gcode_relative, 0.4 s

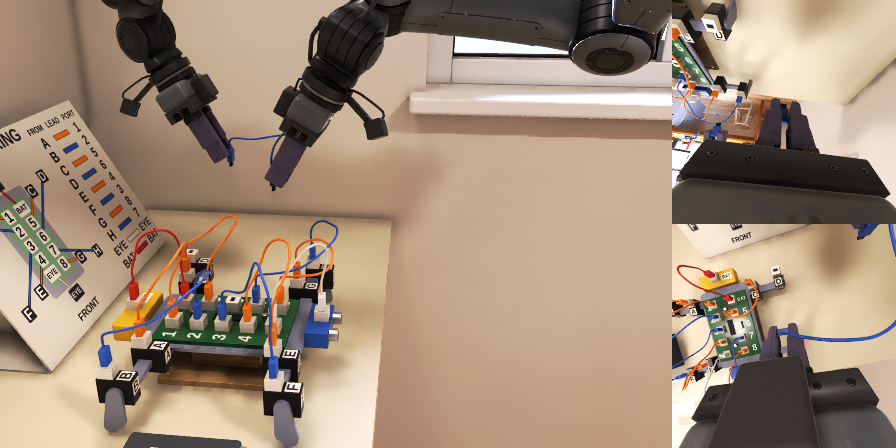R 316 199 218, 6 48 -88, 99 -13 0, 13. L 451 311 209, -7 -51 -86, 99 -13 0, 13. Base. Camera -551 73 504, 92 5 -38, 5 -100 0

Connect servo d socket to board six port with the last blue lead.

T1 G91 G1 X0.0 Y0.0 Z0.0 A0.0 B0.0 C0.0 S0.4
T2 G91 G1 X0.0 Y0.0 Z0.0 A0.0 B0.0 C0.0 S0.0
M100 (base) -87.9 7.0 3.7
